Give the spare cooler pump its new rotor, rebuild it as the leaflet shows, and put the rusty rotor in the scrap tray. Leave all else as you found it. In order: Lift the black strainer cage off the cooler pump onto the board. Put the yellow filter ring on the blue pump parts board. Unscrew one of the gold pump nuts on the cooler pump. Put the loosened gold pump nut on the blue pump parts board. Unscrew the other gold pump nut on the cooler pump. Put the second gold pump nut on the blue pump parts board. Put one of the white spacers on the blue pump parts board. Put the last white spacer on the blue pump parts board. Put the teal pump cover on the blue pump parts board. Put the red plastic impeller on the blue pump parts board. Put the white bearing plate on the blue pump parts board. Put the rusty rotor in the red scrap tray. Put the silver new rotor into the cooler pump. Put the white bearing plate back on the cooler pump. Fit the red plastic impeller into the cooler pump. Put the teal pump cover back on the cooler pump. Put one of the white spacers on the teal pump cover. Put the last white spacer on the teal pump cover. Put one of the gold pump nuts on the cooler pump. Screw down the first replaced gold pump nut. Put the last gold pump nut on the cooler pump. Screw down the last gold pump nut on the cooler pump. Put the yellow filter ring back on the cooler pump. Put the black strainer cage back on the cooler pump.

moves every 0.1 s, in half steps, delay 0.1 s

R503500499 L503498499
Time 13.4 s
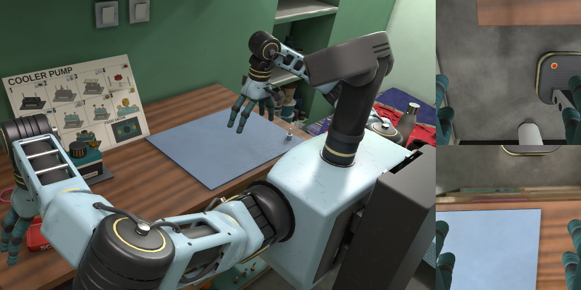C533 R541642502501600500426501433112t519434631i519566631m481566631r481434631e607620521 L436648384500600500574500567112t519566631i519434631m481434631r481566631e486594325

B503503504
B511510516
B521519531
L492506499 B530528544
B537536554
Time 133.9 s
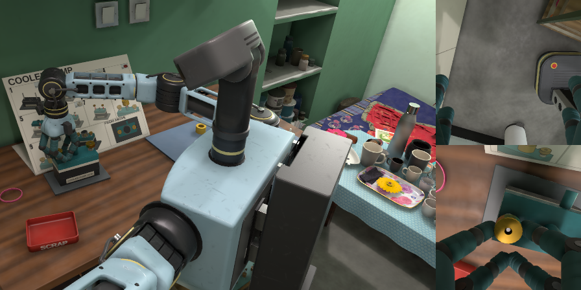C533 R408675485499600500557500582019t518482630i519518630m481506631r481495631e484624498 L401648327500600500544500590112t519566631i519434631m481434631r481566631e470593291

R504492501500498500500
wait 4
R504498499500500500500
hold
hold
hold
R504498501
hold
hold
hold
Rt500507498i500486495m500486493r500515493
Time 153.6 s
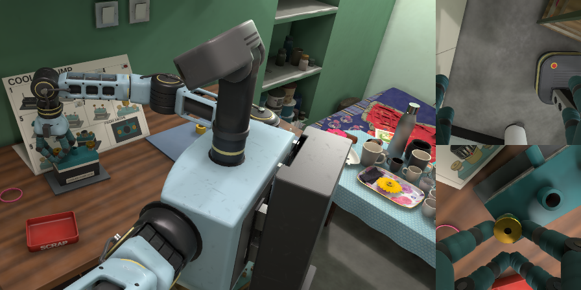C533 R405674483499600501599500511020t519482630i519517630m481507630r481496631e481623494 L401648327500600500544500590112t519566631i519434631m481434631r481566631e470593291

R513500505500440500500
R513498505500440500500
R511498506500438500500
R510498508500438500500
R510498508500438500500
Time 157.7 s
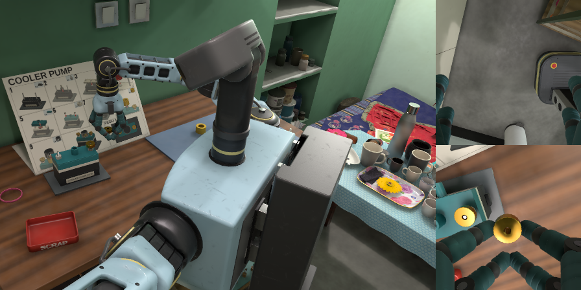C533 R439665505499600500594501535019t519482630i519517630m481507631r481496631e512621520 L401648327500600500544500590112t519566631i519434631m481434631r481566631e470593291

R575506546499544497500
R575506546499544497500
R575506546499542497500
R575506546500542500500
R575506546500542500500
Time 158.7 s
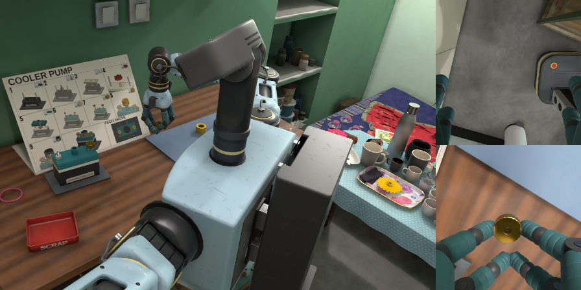C533 R472668525499600500595501470019t519482630i519517630m481507631r481496631e546623525 L401648327500600500544500590112t519566631i519434631m481434631r481566631e469593291

R571504544500544500500t499506498i501489496m500488494r500512494
R568504541500544500500t500505499i501491497m500490496r500511495
R563506539501542498500t500504499i501493498m500491496r500509496
R554508534501542498500t500503499i501494498m500493497r500507496
R549510530501542498500i501494498
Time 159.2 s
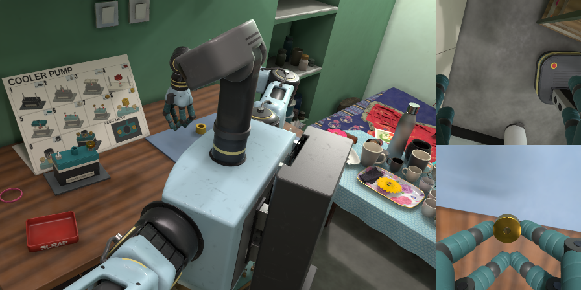C533 R487669534499600501580501440020t518481630i519517631m481507631r481496631e561623522 L401648327500600500544500590112t519566631i519434631m481434631r481566631e469594291

R554516534500534500500i501494498
R560528540500524500500i501494498r500508497
R562554545500514500500
R559580544
R544596532t500505499i501493498m500491496r500510496
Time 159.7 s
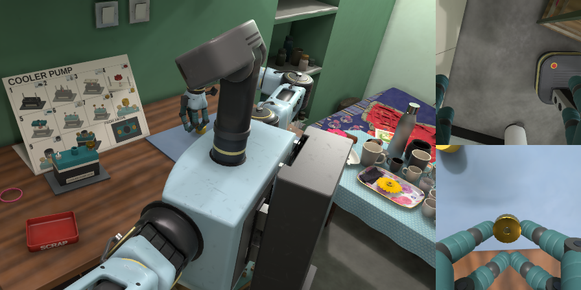C533 R499677543499600500566501425021t518481630i519517631m481507631r481495631e571622518 L401648327500600500544500590112t519566631i519434631m481434631r481566631e469594291

R529596521t500506498i501491497m500490495r500511494
R514582509t500507498i501489496m500488494r500513493
R506562502t500508498i501487496m500486494r500514493
R503536499t500509497i501486495m500485493r500515492
Ri501485494m500484492r500516491
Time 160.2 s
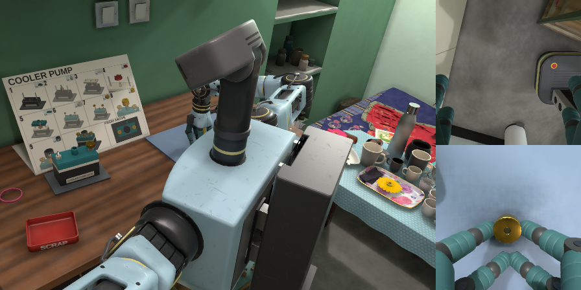C533 R504694547500600500565500424020t518482630i519517631m481507631r481496631e572622517 L401648327500600500544500590112t519566631i519434631m481434631r481566631e469594291

R501502498502500501500t500507498i501488496m500487494r500514493
Rt500504499i501493498m500492496r500509496
Rt500503499i501494498m500493497r500507497
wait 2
R501498498
R499498497
hold
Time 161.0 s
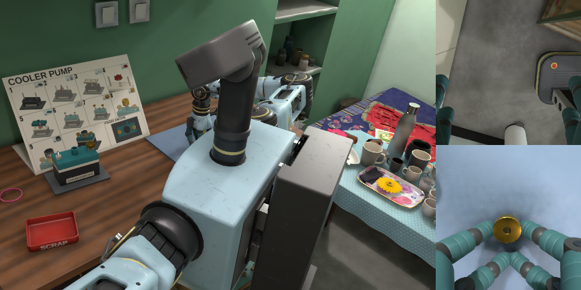C533 R504697547500600501565501424020t518481630i519517631m481507631r481496631e572622517 L401648327500600500544500590112t519566631i519434631m481434631r481566631e469594291

hold
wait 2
R503500499
R501502498
R501504498
R501504498
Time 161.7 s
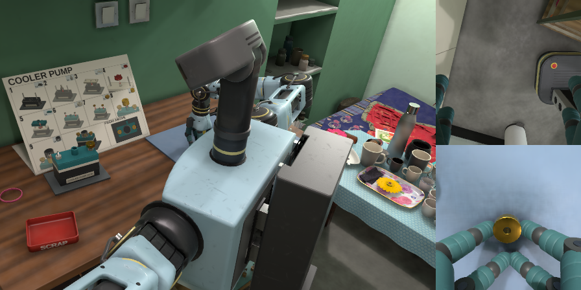C533 R504697547500600501565501424020t518481630i519517631m481507631r481496631e572622517 L401648327500600500544500590112t519566631i519434631m481434631r481566631e469594291

R503504499
R503504499
R503504499
R503498499r500509496
Rt500505499i500491497m500490496r500510495
R500498500
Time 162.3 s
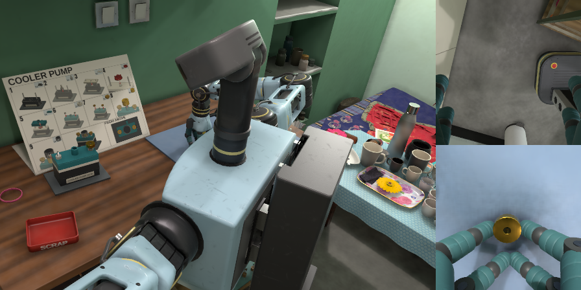C533 R504698546500600501565501424020t518481630i519517631m481507631r481496631e572622517 L401648327500600500544500590112t519566631i519434631m481434631r481566631e469594291

hold
Rt500506498r500511495
hold
Rr500510495
Rt500502500i500496499m500495498r500505498
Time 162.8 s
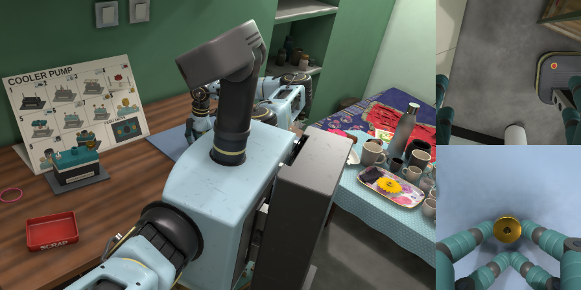C533 R504697547500600501565501424020t518481630i519517631m481507631r481496631e572622517 L401648327500600500544500590112t519566631i519434631m481434631r481566631e469594291

Rt500499500i500501500m500501500r500499500
Rt500497500i500502500m500502500r500497500
Rt500496500i500504500m500504500r500496500
R503500499t500488500i500512500m500518500r500482500
Rt500491500i500509500r500480500
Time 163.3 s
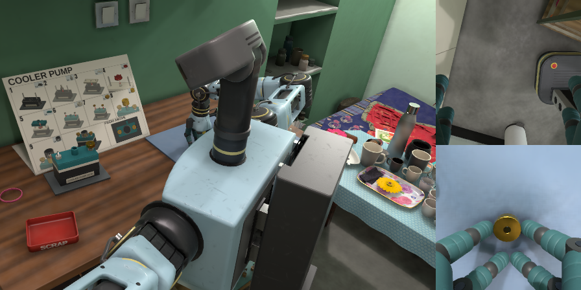C533 R504697547500600501565501424027t518478631i519520631m481510631r481492631e572622517 L401648327500600500544500590112t519566631i519434631m481434631r481566631e469594291

Rt500497500i500505500
Rm500509499r500489499
Rm500506499r500495499
Rr500498500
R501488498m500501500
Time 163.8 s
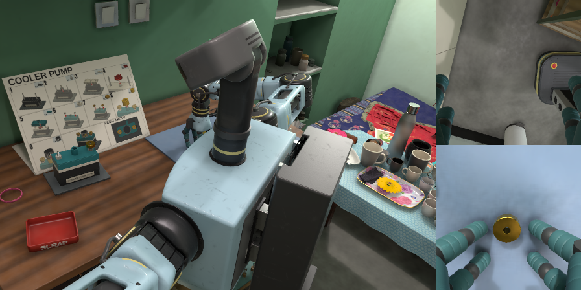C533 R504698547500600501565501424039t518472631i519527631m481528631r481473631e572622517 L401648327500600500544500590112t519566631i519434631m481434631r481566631e469594291

R501470498m500498500
R497446497
R490428492
R479426486500506500500
R471442481500518500500
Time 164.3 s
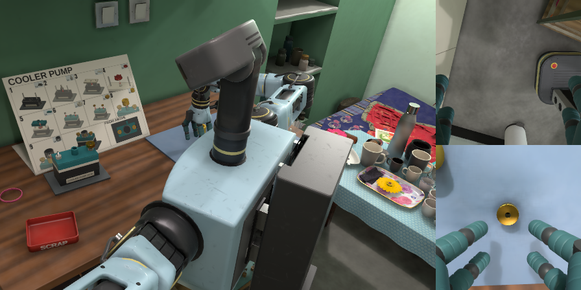C533 R503688546499600501565501424039t518473631i519527631m481527631r481472631e573622517 L401648327500600500544500590112t519566631i519434631m481434631r481566631e469594291

R463460478500530500500
R456474474498536499500
R451478470498540499500
R444480465500540500500
R441480462500542500500
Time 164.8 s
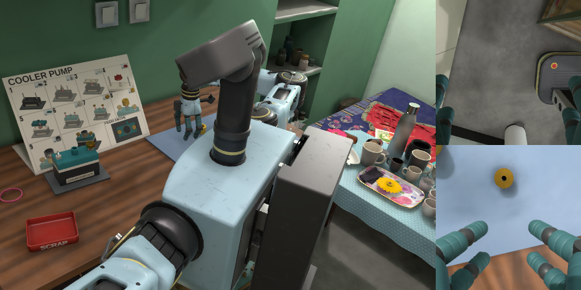C533 R493680540500600501545501411039t518473631i519527631m481527631r481472631e567622519 L401648327500600500544500590112t519566631i519434631m481434631r481566631e469594291

R440480460499542502500
R439480462499542502500
R439480462499540502500
R441480462500540500500
R441480462500542500500
